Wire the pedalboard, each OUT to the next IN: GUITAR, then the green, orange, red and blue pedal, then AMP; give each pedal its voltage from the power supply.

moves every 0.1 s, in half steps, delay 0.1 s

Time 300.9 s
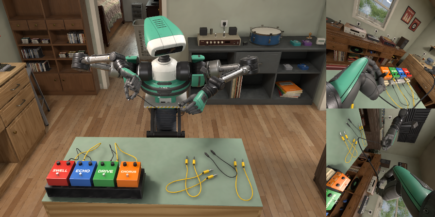C532 R461649519482557420598500478000t515536624i516557626m507545562r490543556l478542551e381641610 L518664514412547503504500600000t519464606i519444608m507455562r490457556l478458551e620648598

hold
hold
hold
hold
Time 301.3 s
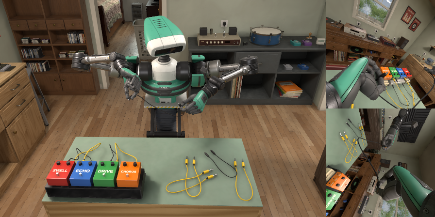C532 R461649519482558420598500478000t515536624i516557626m507545562r490543556l478542551e381641610 L518664514412547503504500600000t518464606i519444608m507455562r490457556l478458551e620648598

hold
B500496500
B500488500
B500477500
B500466500
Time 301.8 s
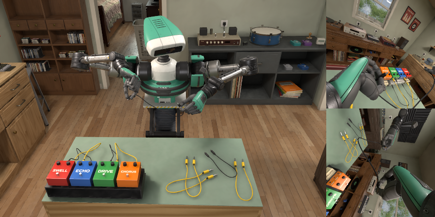C532 R459649519482557420598500478000t515536624i516557626m507545562r490543556l478542551e379641610 L516664514412547503504500600000t518464606i519444608m507455562r490457556l478458551e617649598

B500457499
B501451499
B501446499
B500444500
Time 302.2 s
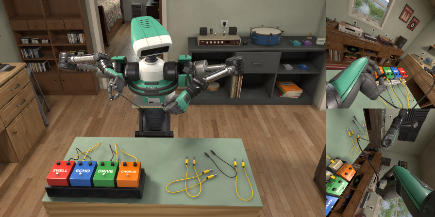C532 R435649520482557420598500478000t515536624i516557626m507545562r490543556l478542551e355641611 L492664515412547504504500600000t518464606i519444608m507455562r490457556l478458551e594648599

B500445500
B500448500
B500453499
B500461499
